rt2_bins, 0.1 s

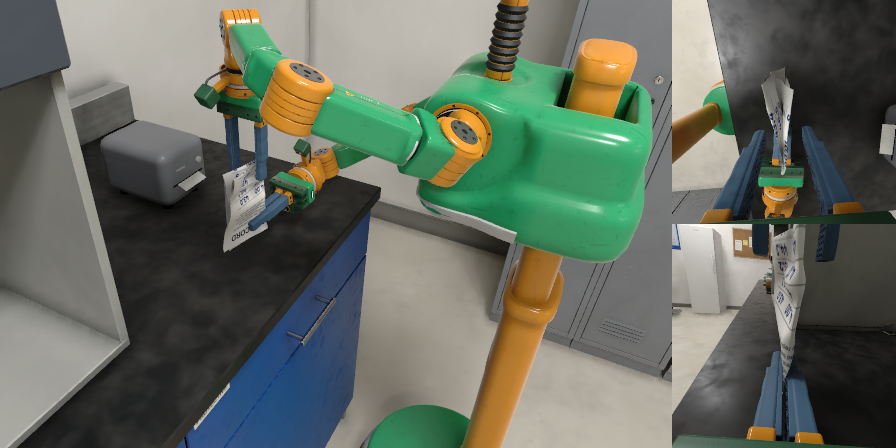R 396 182 64, 14 99 -10, 99 -14 -2, 2. L 396 183 175, 1 0 -100, 100 0 1, 40. Camera -62 835 610, 34 -75 -57, -90 -44 4

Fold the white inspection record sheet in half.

0 128 128 128 128 128 128 245 127 129 137 128 128 128 128
